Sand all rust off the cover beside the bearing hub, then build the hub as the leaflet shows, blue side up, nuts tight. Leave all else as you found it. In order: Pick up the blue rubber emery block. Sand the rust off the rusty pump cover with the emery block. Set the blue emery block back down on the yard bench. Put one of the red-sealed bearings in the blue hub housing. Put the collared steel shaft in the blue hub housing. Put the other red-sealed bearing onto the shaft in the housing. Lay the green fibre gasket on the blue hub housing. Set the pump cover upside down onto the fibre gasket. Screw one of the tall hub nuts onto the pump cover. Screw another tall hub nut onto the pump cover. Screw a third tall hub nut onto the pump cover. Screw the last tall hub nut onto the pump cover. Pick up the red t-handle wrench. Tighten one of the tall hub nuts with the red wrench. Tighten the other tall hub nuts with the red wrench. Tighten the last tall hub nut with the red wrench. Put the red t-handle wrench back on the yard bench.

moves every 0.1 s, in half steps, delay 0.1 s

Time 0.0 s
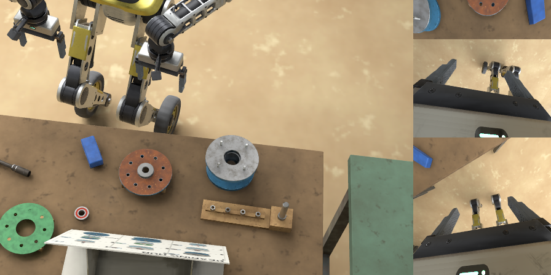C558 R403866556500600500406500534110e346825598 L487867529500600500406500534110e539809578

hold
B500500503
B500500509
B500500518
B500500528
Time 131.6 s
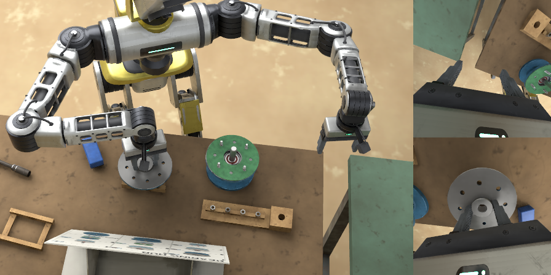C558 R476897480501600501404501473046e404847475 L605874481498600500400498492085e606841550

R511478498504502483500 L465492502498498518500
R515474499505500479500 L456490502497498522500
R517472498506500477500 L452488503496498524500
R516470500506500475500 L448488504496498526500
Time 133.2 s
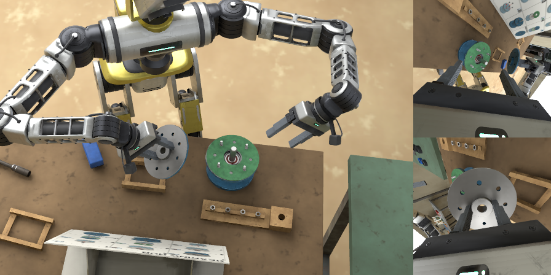C558 R490875479567572519430569481046e386855485 L563864482431571486429430491085e608848558

R515466499509500471500 L448484502495496528500
R515466499509500471500 L448482502495496528500
R515466499507500473500 L450482502495498528500
R515464499507500473500 L450482502493498527500
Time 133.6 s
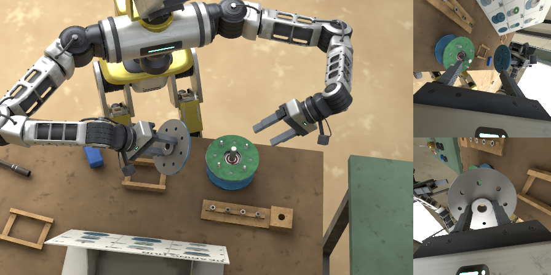C558 R493870479578558522444581485046e384858486 L553861482420557482443418491085e609850560

R515464499509500471500e494514507 L450482502495498528500
R517464498510500469500 L450480502495498528500e502508509
R515466497507502471500 L450482502495498528500
R515466499507502471500 L452482503495496528500
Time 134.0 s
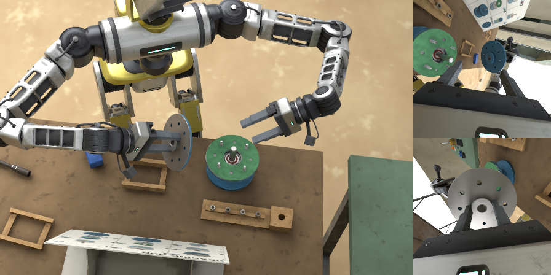C558 R497863478589538525463593491046e383863488 L541857482410537479463407494085e609853562

R513464499507500471500 L452482503495496528500
R513464497507500471500 L452482501493498527500
R513464497507500473500 L452484501494498525500e497530495
R513466499509500473500 L454484503496498526500
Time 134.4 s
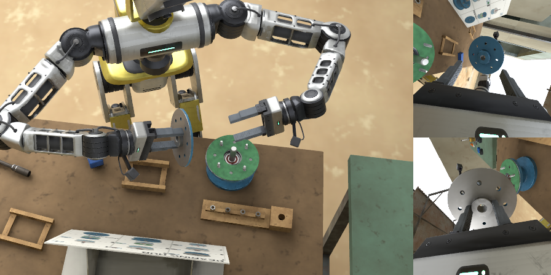C558 R500856478595519526482598495046e384869489 L530853483405518476482402497085e609858562

R512468501508500475500 L458484504496498524500e494538492
R510472502506500477500 L465484502497498522500
R508478502504500483500 L475490502496498516500e493532494
R504482501503500486500 L483492504497498512500
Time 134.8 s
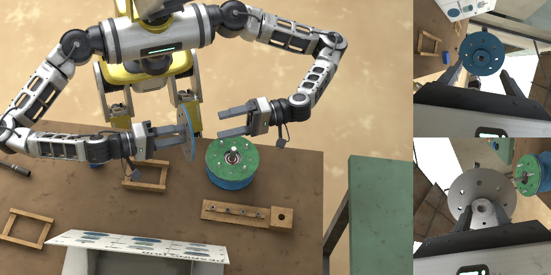C558 R502851478596503527497600500046e386874489 L523850483403503474497400500085e608865560

R502488500 L491496502
L496498501
hold
hold
R500494502
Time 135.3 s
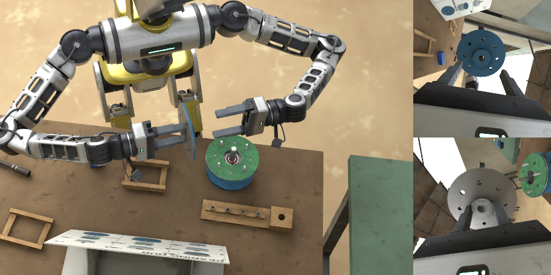C558 R502850478596501527499600500046e387875489 L522850483403500474500400500085e607866560

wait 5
R501494502
hold
hold
R500494502
hold
L498500501500500500497
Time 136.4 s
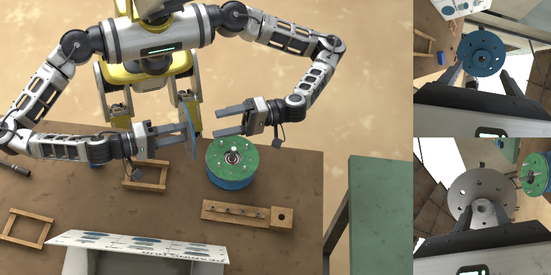C558 R502850478596501527499600500046e387875489 L522850483403500474500400500085e607866560

L492500498
L483500496500502500497e492514484
L473500493
L466502494500500500497e486524474
